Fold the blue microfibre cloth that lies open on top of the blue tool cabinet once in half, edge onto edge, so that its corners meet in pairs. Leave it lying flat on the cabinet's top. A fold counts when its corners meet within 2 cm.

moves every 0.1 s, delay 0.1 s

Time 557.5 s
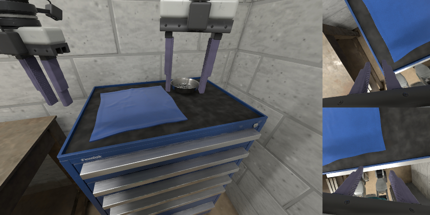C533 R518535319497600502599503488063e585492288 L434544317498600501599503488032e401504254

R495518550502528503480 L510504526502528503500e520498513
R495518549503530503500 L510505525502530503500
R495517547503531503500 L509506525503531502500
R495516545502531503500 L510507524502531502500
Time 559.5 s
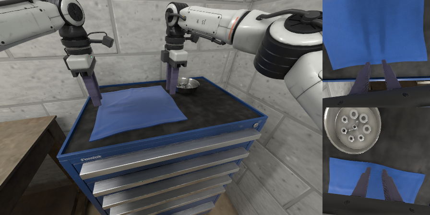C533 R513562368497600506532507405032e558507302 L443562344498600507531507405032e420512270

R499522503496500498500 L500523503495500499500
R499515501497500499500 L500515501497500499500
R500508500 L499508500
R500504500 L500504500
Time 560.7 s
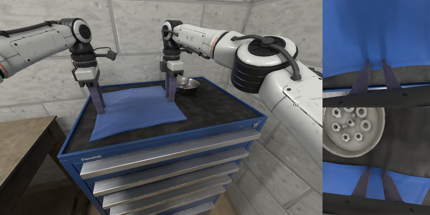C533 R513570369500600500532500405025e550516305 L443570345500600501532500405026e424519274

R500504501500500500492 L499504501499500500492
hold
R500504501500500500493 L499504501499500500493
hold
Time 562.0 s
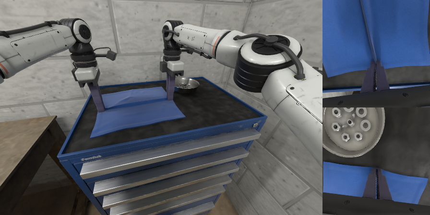C533 R513570369499600501532501405004e551515305 L443570345500600500532500405004e424519274

R500479501506500502500 L500478501506500502500
R499468501508500503500 L500468501508500502500
R499459503510501503500 L500459503510500503500
R499455505511501503500 L498455505511500504500
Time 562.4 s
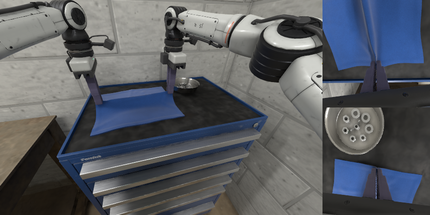C533 R512559369497599510532511406004e557509303 L443559346497599510532510406004e422514271

R498452506511500504500 L499452505512500504500e500474488
R497452506511500504500 L499453506512500504500e502475488
R497458507511500503500 L498458507510500504500e506480490
R497466507509500503500 L498466507508501503500
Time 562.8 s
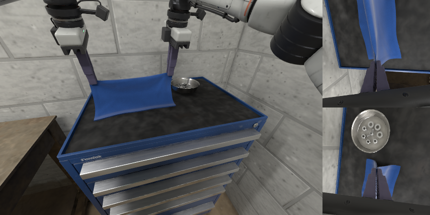C533 R512539372491596527530528409004e560500298 L442539348491596527531528409004e422504266

R498474506506500502500 L499474506507500502500
R499482504505500501500 L499482505505500502500
R499490502 L499491503
L500497501
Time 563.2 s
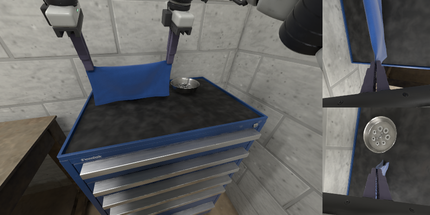C533 R511529374489593535529537412004e560496296 L441529350488593534529536412004e425499264

L500500500501500500500
L500500500
hold
hold
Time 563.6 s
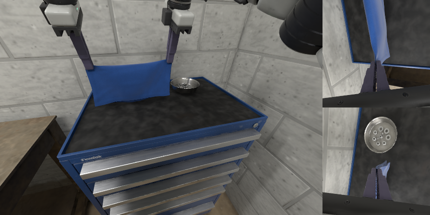C533 R511529374489593535529537412004e560496295 L441529350488593535529537412004e424499264

hold
hold
hold
R502504495502500501500 L502504494502500501500
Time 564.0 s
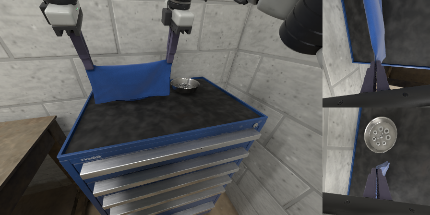C533 R511529374489593535529537412004e560496295 L441529350488593535529537412004e424499264

R504508488504500502500 L504508488504500501500
R507512481506500503500 L506513481506500502500
R508518477506500503500e547495487 L507518477506500502500
R509524474507500503500 L508524473507500502500e467503481
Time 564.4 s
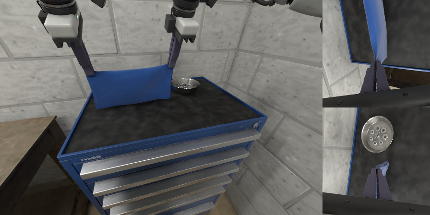C533 R513533368487590542528544414004e573494293 L443533345485590542528544415004e415499260

R508528470507499503500 L509528471507500502500e470503481
R509530469507499503500 L510529470507501502500e475505484
R509531470507500502500 L510531471507501502500e480506487
R509531471507500502500 L510531471507500502500
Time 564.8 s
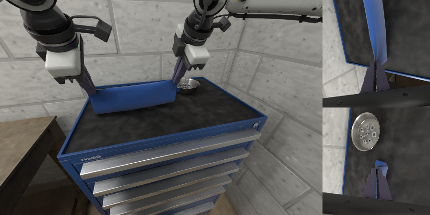C533 R517545356483584552526555420004e593494286 L447545332483584552526555421004e402501252

R509531471507499502500 L509531471507500503500
R509531471508499503500 L509531471507500503500
R509529472508500503500 L509530472507500502500
R508525475507500502500 L508525475507500502500
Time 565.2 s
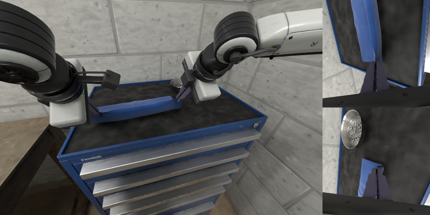C533 R521558343479576562524565428004e605498281 L451558320480576562524565428004e396503249

R506520479506500502500 L507519480506500502500
R505514485504500502500 L505513486504500502500
R504509490503500501500 L503508490503500501500
R502505495 L502504495e503497500
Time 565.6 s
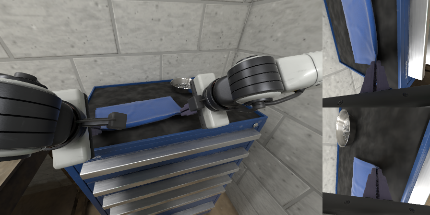C533 R524566335477570568522571433004e612503279 L454566312478570568522571433004e397505250

hold
L500500500
hold
R500499500500500500521 L500500500500500500520
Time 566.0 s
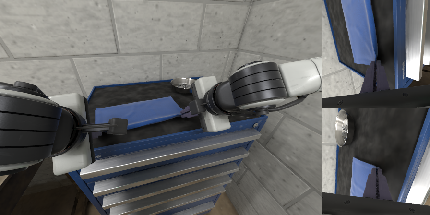C533 R524567334477570568522572434004e612504279 L454566311478570568522572434004e397504250

L500500500
R500500500
hold
hold
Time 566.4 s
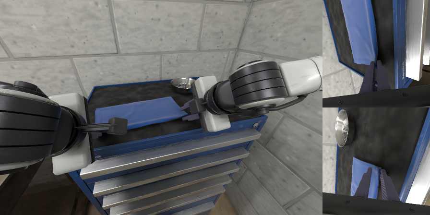C533 R524566334477570568522572434025e612504279 L454566311478570568522572434017e397504250

hold
L500499500
R501497497498500499500 L501496497498500500500
R503492494495500498500 L501492494496500499500
R505485492493500498500 L501486490493500498500
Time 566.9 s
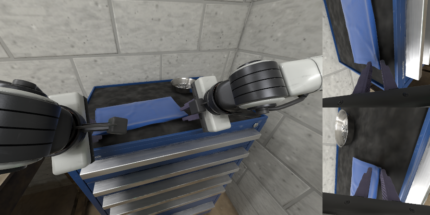C533 R524566334478571567522571433025e612503279 L455566310478570567522571433024e397503250

R508479490491500497500 L500480486490500497500
R512471488489500496500 L498471483489500496500
R515465488488500496500 L495465482488500496500
R515465490489500496500 L493465484489500497500
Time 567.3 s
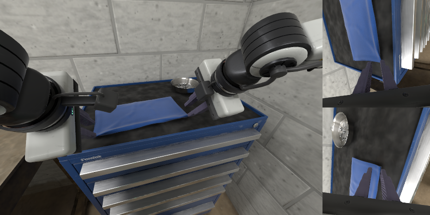C533 R528557330481580557525561424025e614501275 L454557305481580557525561424024e395501245

R513470493491500497500e499499500 L493470487491499498500
R510477496494500498500e499501503 L494477490494499498500
R508484498496501498500 L495483493496500499500
R505491499 L497491497
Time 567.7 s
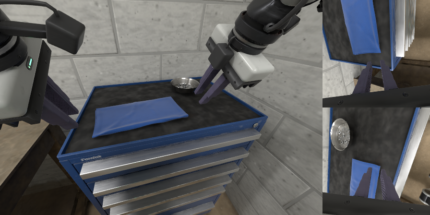C533 R533544326484587546528549417025e614500273 L452544299485587546528549417024e393498240

hold
R500500501500500500500
hold
hold
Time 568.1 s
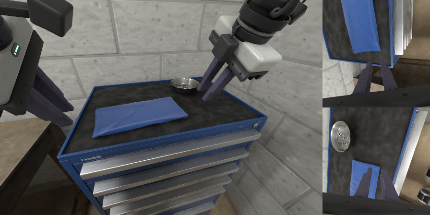C533 R534542326485588545528547416025e614499273 L451542298485588545527547416024e393497239

hold
hold
hold
hold
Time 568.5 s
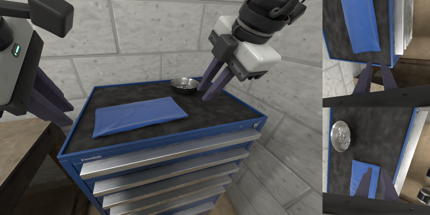C533 R534542326485588545528547416025e614499273 L451542298485588545527547416024e393497239

hold
hold
hold
